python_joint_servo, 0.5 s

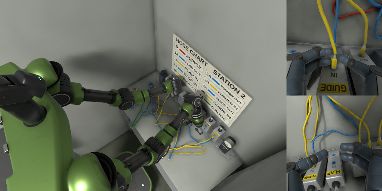R joints -16 33 65 -39 -113 -75, 632 -132 153, 0 0 -100, 17 99 0, 23, tips 0 -21 130, 12 19 130, -12 19 131. L joints -10 37 46 -41 -86 -75, 694 191 84, 11 0 -99, 2 100 0, 9, tips 0 15 130, 12 -10 131, -12 -12 131. Torso joints 736. Base. Camera 212 -380 1277, 22 48 -85, 83 -54 -10
right.servo_j([-0.275, 0.580, 1.139, -0.679, -1.965, -1.313])
right.gripper.move(0.023)
right.move_thumb(0.000, -0.021, 0.130)
right.move_index(0.012, 0.019, 0.130)
right.move_middle(-0.012, 0.019, 0.131)
left.servo_j([-0.171, 0.652, 0.810, -0.711, -1.501, -1.316])
left.gripper.move(0.009)
left.move_thumb(0.000, 0.015, 0.130)
left.move_index(0.012, -0.010, 0.131)
left.move_middle(-0.012, -0.012, 0.131)
torso.move(0.736)
base.move(0.000, 0.000, 0.000)

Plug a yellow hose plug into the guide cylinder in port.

right.move_thumb(0.000, -0.021, 0.129)
left.servo_j([-0.171, 0.652, 0.809, -0.711, -1.500, -1.316])
left.gripper.move(0.000)
left.move_thumb(0.000, -0.002, 0.117)
left.move_index(0.012, 0.003, 0.123)
left.move_middle(-0.012, 0.001, 0.123)
